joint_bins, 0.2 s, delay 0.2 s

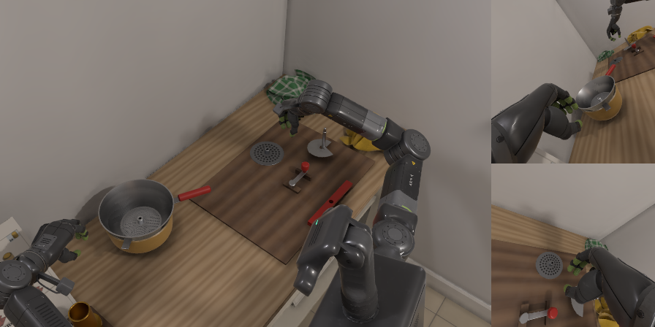R joints 109 83 -66 104 -114 96 -129, 481 -516 181, 0 0 -100, 79 -61 0, 26, tips 15 26 124, 24 68 125, 6 68 125, -10 40 66, -22 39 60. L joints 109 26 -69 37 131 -75 -62, 708 135 216, 13 -45 -89, -25 85 -47, 22, tips 15 -28 124, 21 -65 126, 4 -65 125, -12 -66 122, -28 -68 109. Torso joints 136. Base. Camera 60 468 1125, 35 -60 -72, -86 -51 0

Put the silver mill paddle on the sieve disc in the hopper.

125 141 131 118 126 124 118 71 128 128 128 128 128 128 128 128 128 128 128 128 128 128 128 128 128 128 128 128 128 128 58 128 128 128 128 128 128 128 128 128 128 128 128 128 128 128 128 128 128 128
